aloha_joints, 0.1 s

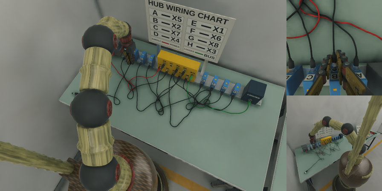R joints -24 45 27 62 0 45 24, 683 294 918, 0 0 -100, 0 100 0, 14. Torso joints 339. Base. Camera 76 -202 1923, 37 27 -89, 44 -89 -9
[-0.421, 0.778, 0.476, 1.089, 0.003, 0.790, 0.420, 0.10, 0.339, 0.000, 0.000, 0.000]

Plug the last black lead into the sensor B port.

[-0.417, 0.790, 0.469, 1.074, 0.004, 0.799, 0.416, 0.06, 0.339, 0.000, 0.000, 0.000]
